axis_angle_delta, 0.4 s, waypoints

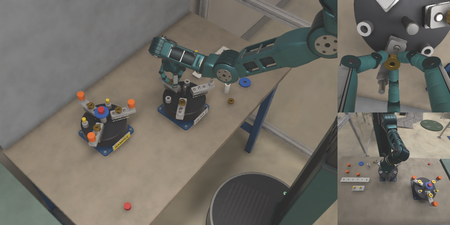R 562 -54 137, 0 0 -100, 38 93 0, 22, tips 0 -20 152, 14 8 152, -19 11 152. Camera 121 824 1221, 28 -53 -80, -88 -47 1

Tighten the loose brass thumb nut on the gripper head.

position: 0.0 -0.2 0.0; rotation: 0.72 0.10 0.69 0.2; gripper: 2.4; thumb: 0.0 -0.2 0.0; index: 0.1 0.1 0.0; middle: -0.1 0.1 0.0
